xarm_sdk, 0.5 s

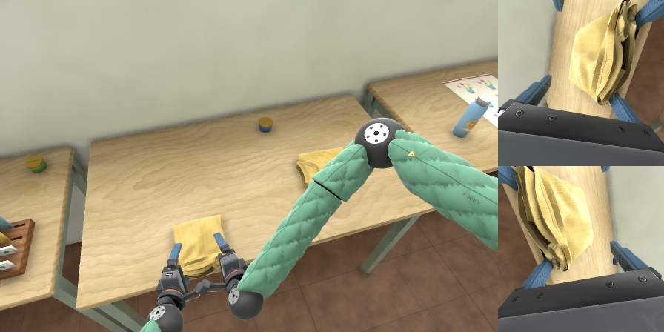R 702 213 866, 89 -1 -45, 45 -8 89, 105. L 722 332 866, 81 -38 -44, -45 8 -89, 106. Base. Camera 327 299 1725, 58 -28 -77, -44 -90 0
right.set_servo_cartesian([701.6, 212.9, 866.0, 116.9, -3.7, 87.3])
right.set_gripper_position(812)
left.set_servo_cartesian([721.8, 331.7, 866.2, -116.3, -6.3, -112.2])
left.set_gripper_position(816)
base.move(0.0, 0.0, 0.0)

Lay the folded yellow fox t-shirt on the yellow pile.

right.set_servo_cartesian([696.5, 214.2, 856.1, 117.0, -3.6, 87.3])
right.set_gripper_position(541)
left.set_servo_cartesian([718.6, 333.2, 856.4, -116.3, -6.4, -112.2])
left.set_gripper_position(538)
base.move(0.1, 0.0, 0.0)
